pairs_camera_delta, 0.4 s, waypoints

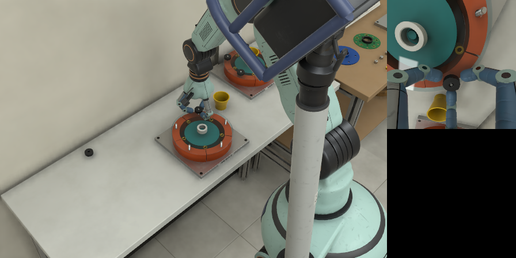R 17 -55 1498, 0 70 72, -53 -61 59, 32, tips 0 -24 132, 21 12 132, -21 12 132. Base. Camera 1932, 1 -69 -72

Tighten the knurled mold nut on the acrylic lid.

position x=+0 y=+0 z=+0 rotation rx=+0.2 ry=-18.8 rz=-19.5 grip=+1 thumb thumb_x=+0 thumb_y=+0 thumb_z=+0 index index_x=+0 index_y=+0 index_z=+0 middle middle_x=+1 middle_y=-1 middle_z=+0 | base forward=+0 left=+0 turn_left=+0.0
